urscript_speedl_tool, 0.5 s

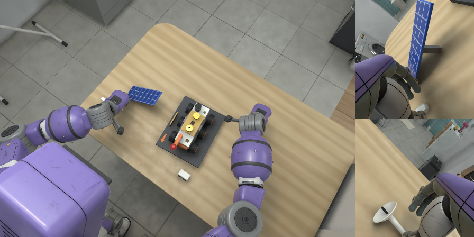R 300 995 349, 14 99 -8, 52 0 85, 34, tips 15 22 124, 23 71 125, 6 72 125, -10 40 66. L -226 1020 418, -22 96 14, -51 1 -86, 29, tips 15 -25 124, 24 -71 125, 6 -68 125, -10 -40 65. Base. Camera 1058, 0 94 34, 100 0 0

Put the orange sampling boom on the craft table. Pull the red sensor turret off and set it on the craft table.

speedl(in_tool([-0.107, -0.081, -0.164, -0.08, 0.04, -0.50]), a=5) # right
rq_move(160) # right
set_thumb([0.000, 0.000, 0.000]) # right
set_index([0.000, 0.000, 0.000]) # right
set_middle([0.000, 0.000, 0.000]) # right
set_ring([0.000, 0.000, 0.000]) # right
speedl(in_tool([0.087, 0.011, -0.078, 0.03, 0.61, 0.01]), a=5) # left
rq_move(181) # left
set_thumb([0.000, 0.000, 0.000]) # left
set_index([0.000, 0.002, 0.000]) # left
set_middle([0.000, 0.000, 0.000]) # left
set_ring([0.000, 0.000, 0.000]) # left
set_base([0.000, 0.000, 0.000])
